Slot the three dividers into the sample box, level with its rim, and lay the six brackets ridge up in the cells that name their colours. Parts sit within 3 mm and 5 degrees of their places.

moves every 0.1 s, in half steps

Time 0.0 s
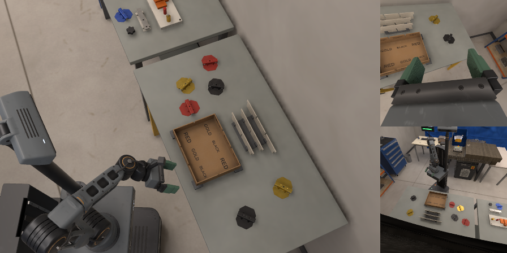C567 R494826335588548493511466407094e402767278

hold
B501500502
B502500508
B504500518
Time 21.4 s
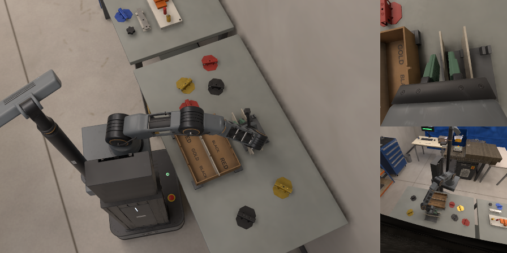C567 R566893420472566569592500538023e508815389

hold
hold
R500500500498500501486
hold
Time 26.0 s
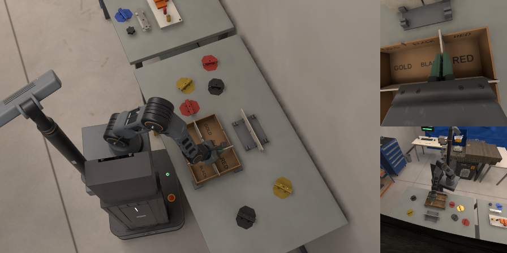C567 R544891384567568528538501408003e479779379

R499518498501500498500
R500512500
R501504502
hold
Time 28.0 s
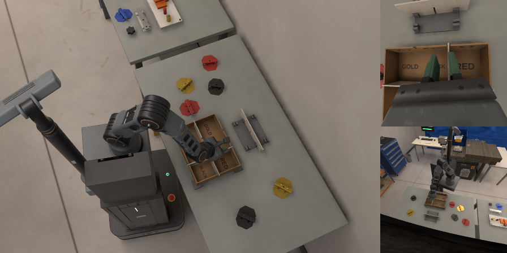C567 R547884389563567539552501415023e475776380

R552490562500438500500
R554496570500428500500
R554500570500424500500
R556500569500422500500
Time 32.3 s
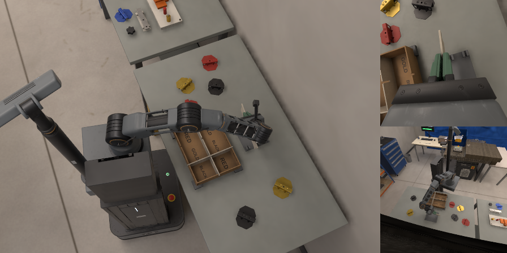C567 R572878424485567573598500520004e504806390

R456494484498546499500
R456500484498546499500
R455500482498546501500
R457500481498548501500
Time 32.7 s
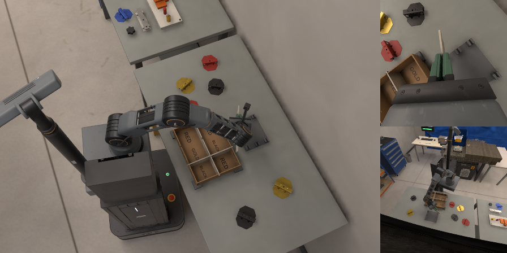C567 R563877420510568573599500486004e493789388

R455500482498548501500
R455502482498546501500
R456500479498546501500
R456500479498548501500
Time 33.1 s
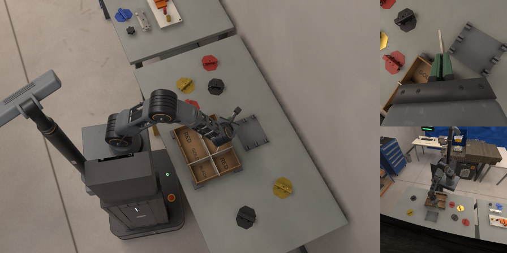C567 R554877416534568564588499453004e481779388

R455500480499548502500
R455502480499548502500
R456500478498546501500
R456500478498546501500
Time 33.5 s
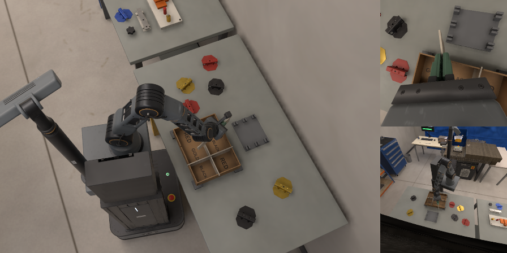C567 R545877412553570548567500426003e470772390

R456500479499546502500
R459502481501542502500
R468502484500532500500
R480504487500522500500
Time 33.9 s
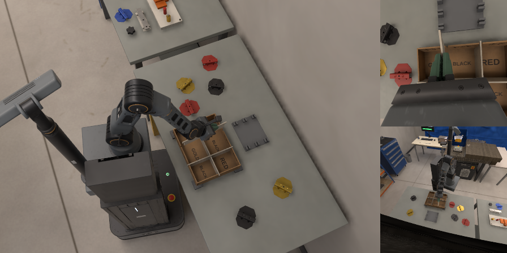C567 R537878408563570532545500411003e462769392

R490510495498512501500
R497514497498506501500
R500510500
R500504500
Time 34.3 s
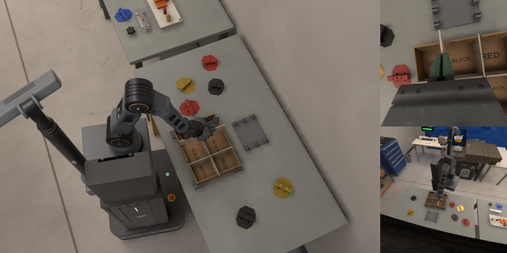C567 R535880407566571526538499408004e463769392

hold
hold
R501504498
R501508498502500501500
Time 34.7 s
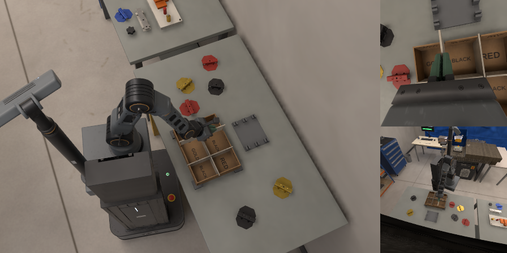C567 R535880406566571526538499408003e463769392

R501514498
R499518498
R499520498
R500520500
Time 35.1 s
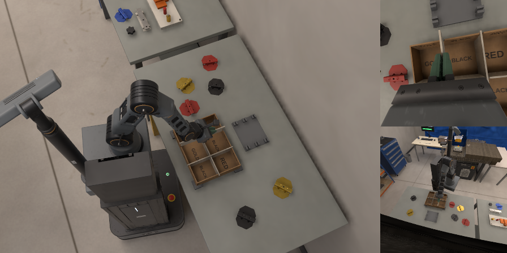C567 R535884406565571527538500408003e467771392

R502518501
R505514503
R504514501
R502516499
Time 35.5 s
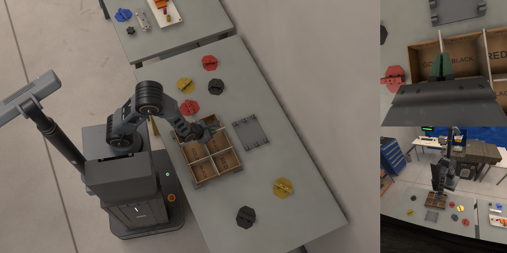C567 R535887406565571527538500408004e471773392

R498520501501500496500
R496522499502500493500
R496522499502500493500
R498522499503500495500
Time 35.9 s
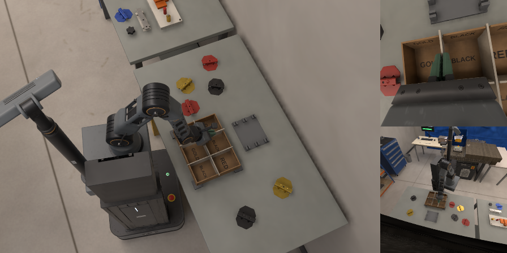C567 R535891406568568528538500407004e477776392

R500518500
R500512500
R500506500
hold
